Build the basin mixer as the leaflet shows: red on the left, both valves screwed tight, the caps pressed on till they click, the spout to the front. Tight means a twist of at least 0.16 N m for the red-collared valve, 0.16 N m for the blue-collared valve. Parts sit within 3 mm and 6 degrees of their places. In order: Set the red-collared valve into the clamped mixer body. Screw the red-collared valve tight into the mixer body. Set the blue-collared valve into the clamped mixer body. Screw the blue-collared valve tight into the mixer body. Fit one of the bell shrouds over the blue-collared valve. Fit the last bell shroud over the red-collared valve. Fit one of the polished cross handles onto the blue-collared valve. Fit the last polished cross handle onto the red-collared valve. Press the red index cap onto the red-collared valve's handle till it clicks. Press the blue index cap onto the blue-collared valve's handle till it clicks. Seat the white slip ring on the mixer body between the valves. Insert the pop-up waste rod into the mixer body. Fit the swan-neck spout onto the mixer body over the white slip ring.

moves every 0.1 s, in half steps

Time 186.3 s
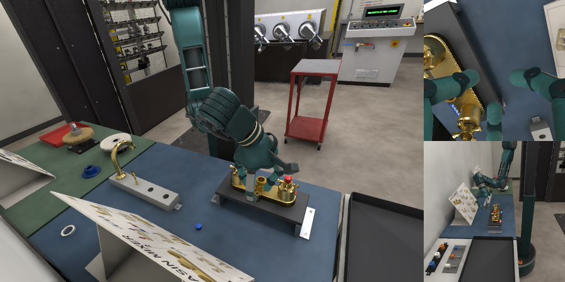C532 R517599344501600500401501488040t500471653i525514653m475514652e487569401

R404534492500512503500
R405540496500512503500
R406544503500512500500
R408546509500512500500
R415552517500512503500
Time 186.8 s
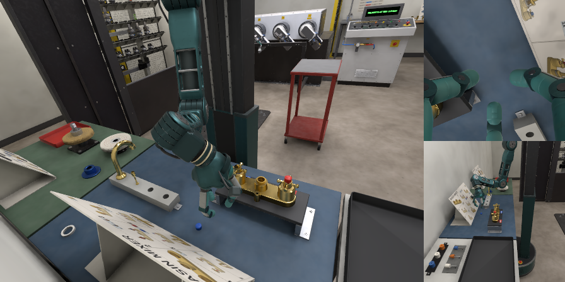C532 R492610344501600500400501499040t500471653i525514653m475514652e479570407

R421558521500512503500
R438564523500512503500
R456566519498510501500
R478554511
R493536504500502500500
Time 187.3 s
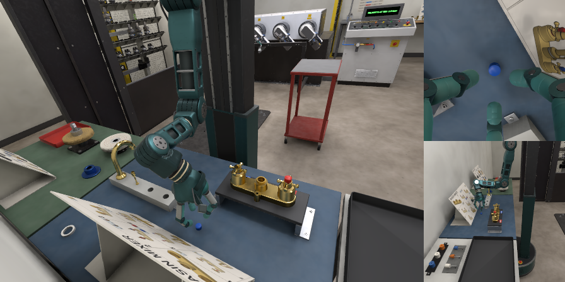C532 R477626349501600499400501508040t500471653i525514653m475514652e477572414

R500516500
hold
hold
R500500500
R500502500t500503500i497498500m502499500
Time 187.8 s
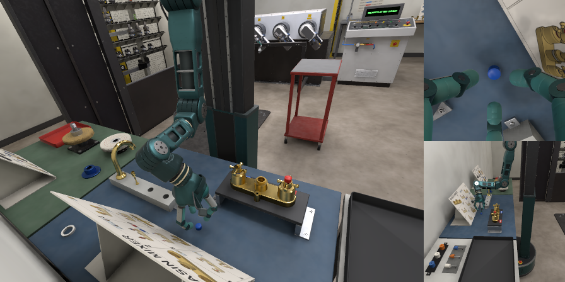C532 R477628349500600500400500509040t500471653i525514653m475514652e477572414

R500512500t500505500i495497500m504498500
R500524500t500505500
R501534502t500505500i495497500m504498500
R501540502t500505500i495497500m504498500
R500534500t500505500i495497500m504498500
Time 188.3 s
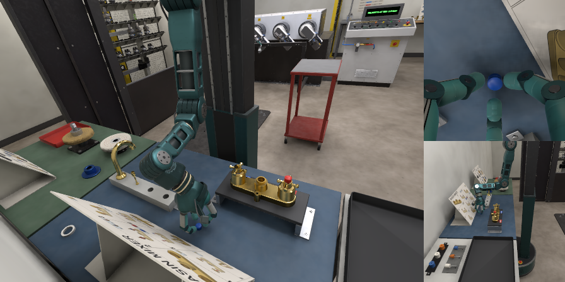C532 R477636349500600500400500509025t500479653i517510653m480511652e477572414

R500522500t500505500i495497500m504498500
R500512500t500505500i495497500m504498500
Rt500505500i495497500m504498500
Rt500505500i495497500m504498500
Rt500502499i497498498m503499499
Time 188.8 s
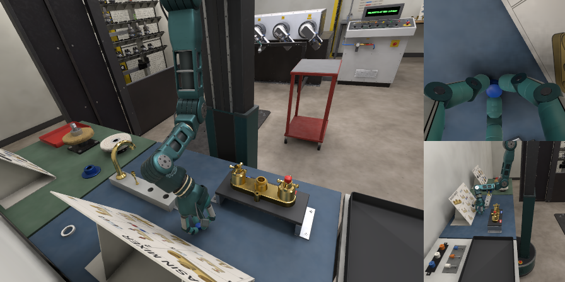C532 R477638349500600499400500509015t500485653i513507654m484509653e477572413

Rt500505497i493496495m507496496
Rt500508495i489494493m511494494
Rt500509495i489494493m511494494
R500498500t500508496i489494494
R500490500
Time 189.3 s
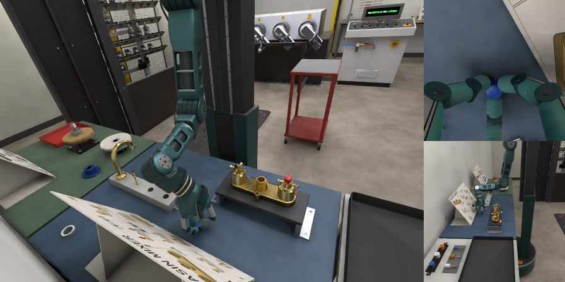C532 R477638349500600500400500509013t500486652i512507652m485509652e477572413

R500476500
R507452505500502500500
R513430513501504502500
R528416524501504502500
R541410533500504500500
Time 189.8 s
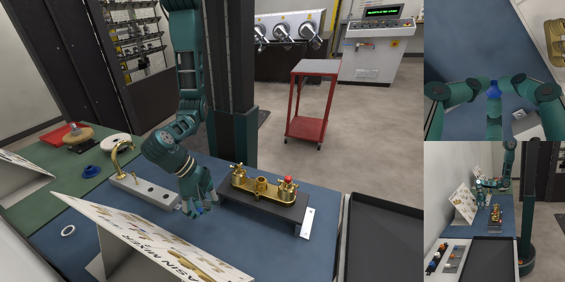C532 R481621352500600499401500511013t500486652i512507652m485509652e479572417

R554414543500504500500
R561422548500504500500
R566430554502506499500
R569436557502506499500
R573442559502504499500
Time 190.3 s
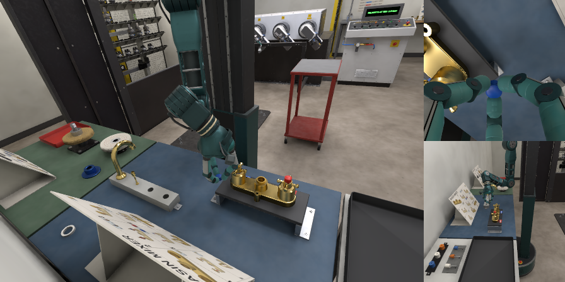C532 R498602366499600499401500516013t500486652i512507652m485509652e481573427

R573450559502504499500
R565464553502504499500
R553480542
R531502524502502499500
R511516509
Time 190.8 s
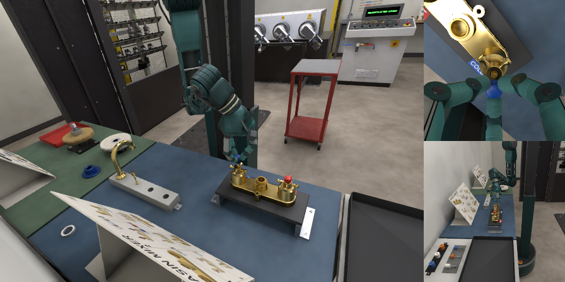C532 R512596376499600500402499518013t500486652i512507652m485509652e480573434

R500516500
hold
R500502500499500498500
hold
hold
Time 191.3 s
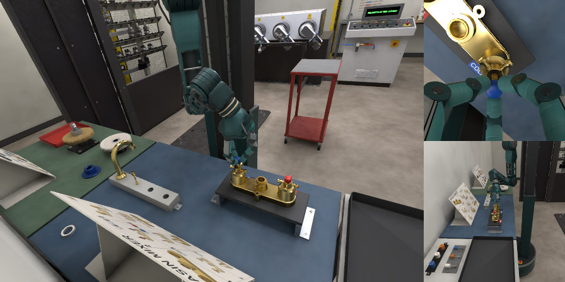C532 R512598376500600499402500518013t500486652i512507652m485509652e479573436

R500508497
R500516494
R500520494i490495495m511494494
R500520497
R500522500
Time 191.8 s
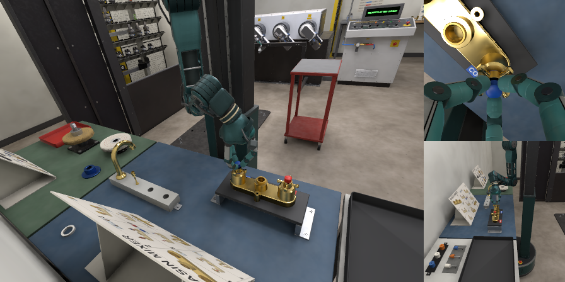C532 R512602375500600499402500518013t500486652i512507652m485509652e479572437

R500522503
R500516503
R500512500
R500500500
R500490500
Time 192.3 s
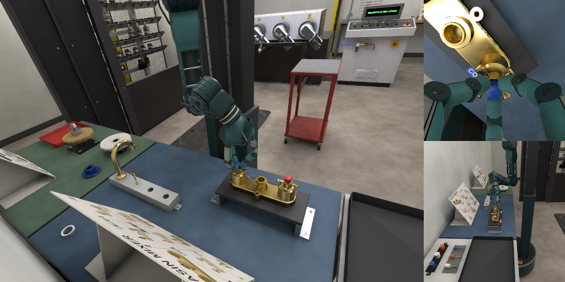C532 R512603376500600499402500518014t500486652i512507652m485509651e479572437

R500490500
hold
hold
hold
R500496500t500504498i494497497m506497497
R500498500t500501500i499500500m499500500
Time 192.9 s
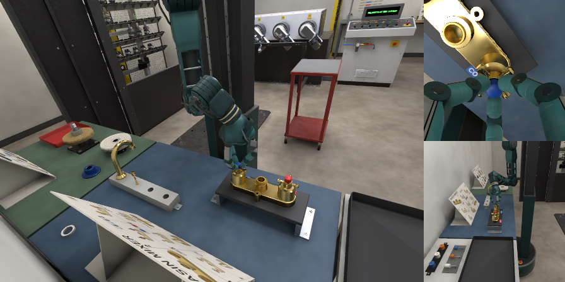C532 R512603375500600499402500518014t500485652i512507652m484509652e479572437

Rt500499500i501500500
R501494502t500498500i501501500m499501500
R501484502t500498499i502501499m498501499
R497474500501502502500t500497500i502501500m498501500
R482474497500512500500t500491500i509505500m493504500
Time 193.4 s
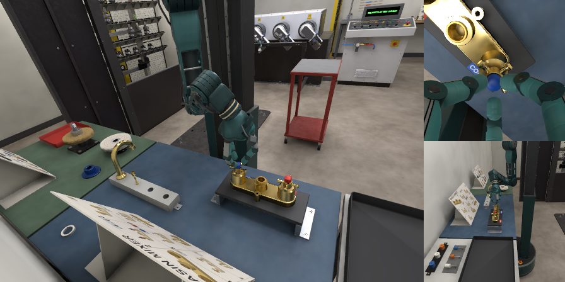C532 R511598375500600499402500520021t500482652i515509652m482511652e479572436

R464480494500524500500t500486501i513508500m488507501
R450488493500532500500t500483500i516509500m484509501
R440492490500536500500t500486500i513508500
R434494490500538500500m494504500
R434496490501538502500
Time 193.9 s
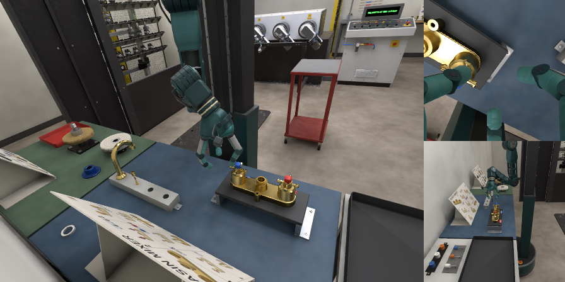C532 R496596373501600499413501549060t500462652i533519653m466520653e481572438

R433498488501536502500
R432498487500536503500
R429498487500538503500
R426498489500538500500
R423498489500536500500
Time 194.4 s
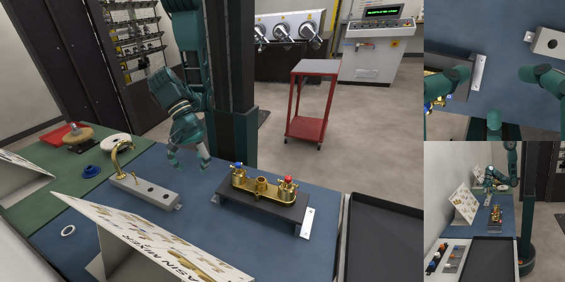C532 R477595370501600500435501576061t500461652i534519653m466520653e484572437

R422498487500536503500
R417500486500538503500
R413500484501538502500
R411500484501536502500
R406500485500536503500
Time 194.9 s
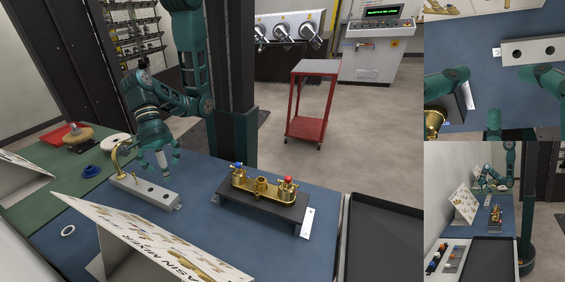C532 R454595366501600500464501593061t500461652i534519653m466520653e482573428

R401502484500538503500
R396502482500536500500
R395502481500534500500
R395502481500534503500
R395504481500530503500
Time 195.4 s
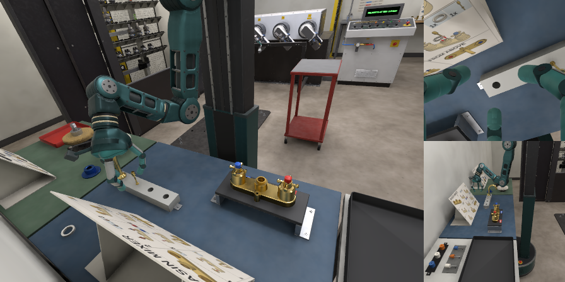C532 R427596362501600500496500600061t500461652i534519653m466520653e470572418

R395504484500528503500
R395506484500526503500
R394508482498524501500
R395510481500520500500
R395514481501518502500
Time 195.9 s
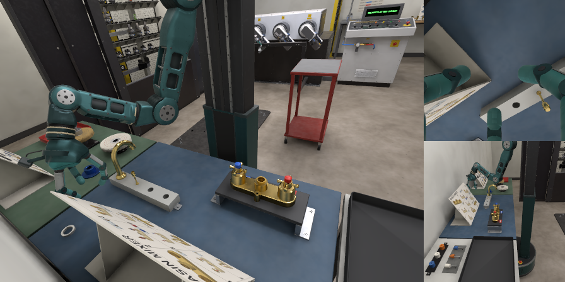C532 R398598357501600500518500598061t500461652i534519653m466520653e454566409

R395518481500516503500
R398524481500514503500
R404534482500510503500
R411548484498508501500
R434564487497506503500
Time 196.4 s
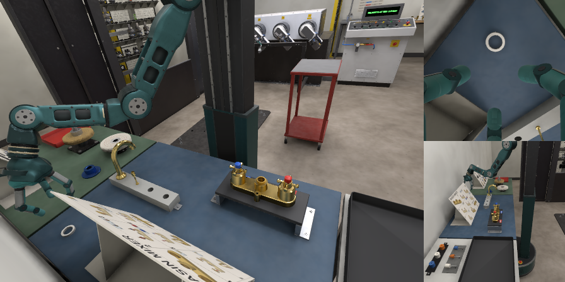C532 R372607353501600500529500596061t500461652i534519653m466520653e436555402

R460572492
R483560496500500503500
R497538497
R503518497
hold
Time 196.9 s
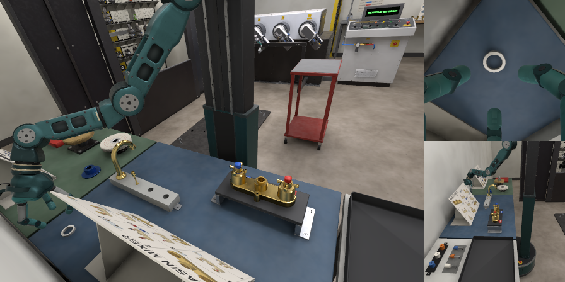C532 R369618353500600500529500596061t500461652i534519653m466520653e431551401

R502502499
hold
R502502499
R502510499e501512502
R500526500e501528502
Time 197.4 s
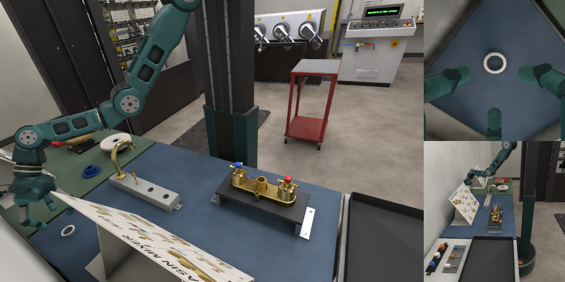C532 R369620353500600500529500596061t500461652i534519653m466520653e432552401

R500540500e500542500
R500540500e500544500
R500532500e500536500
R500518500e500518500
hold
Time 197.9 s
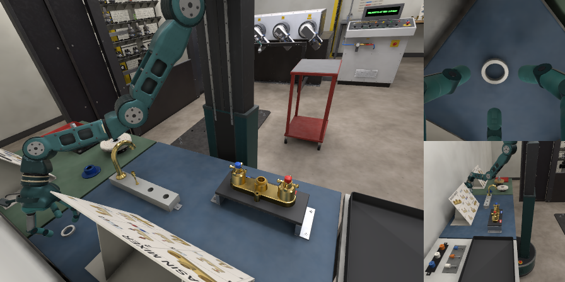C532 R369628353500600500529500596061t500461652i534519653m466520653e432562401

hold
hold
hold
R500512500t500504500i496498500m504498500
R500526500t500505500i495497500m505497500
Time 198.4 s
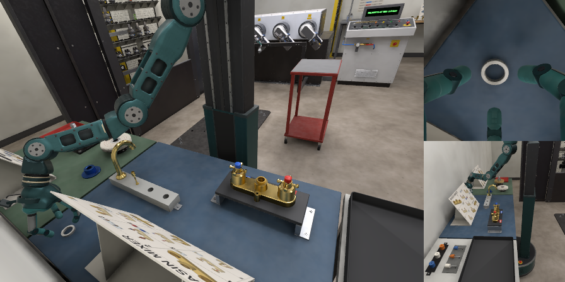C532 R369630353500600500529500596058t500463652i532519653m467519653e432561401

R500538500t500505500
R500542500t500505500i495497500m505497500
R500536500t500505500i495497500m505497500
R500524500t500505500m505497500
Rt500505500i495497500m505497500
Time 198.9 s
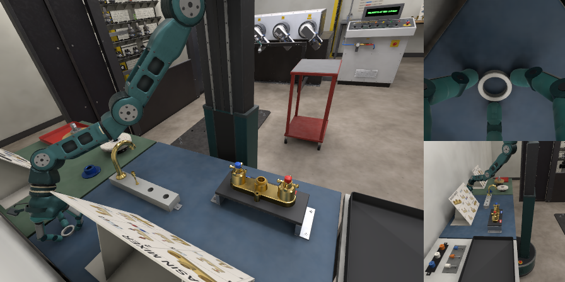C532 R369638353500600500529500596041t500471652i525514652m475515653e429558399

R501504502t500505500i495497500m505497500
Rt500505500m505497500
Rt500502500i499500500m502499500
R500504500t500503499i495497498m504497498
Rt500505497i492495496m508496496
hold
